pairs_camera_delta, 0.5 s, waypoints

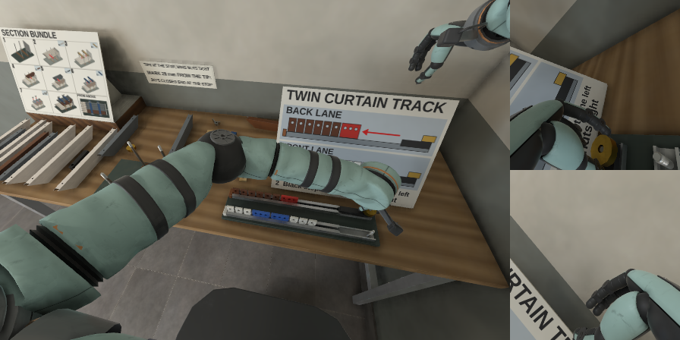R 341 -206 422, 4 45 89, 10 -89 44, 26, tips 13 20 105, 18 58 106, 4 59 105. L 311 105 543, 2 63 78, -83 44 -34, 9, tips -3 -24 105, 27 -53 106, 6 -37 59. Base. Head 12 46. Camera 549, -2 -62 -78

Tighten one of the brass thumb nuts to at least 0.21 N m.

R: position x=+0 y=+0 z=+0 grip=+1 thumb thumb_x=+0 thumb_y=+0 thumb_z=+0 index index_x=+0 index_y=+0 index_z=+0 middle middle_x=+0 middle_y=+0 middle_z=+0 | L: position x=+0 y=+0 z=+0 grip=+13 thumb thumb_x=+16 thumb_y=+8 thumb_z=-1 index index_x=-16 index_y=-8 index_z=-1 middle middle_x=+0 middle_y=+0 middle_z=-1 | head pan=+0.2 tilt=-0.1
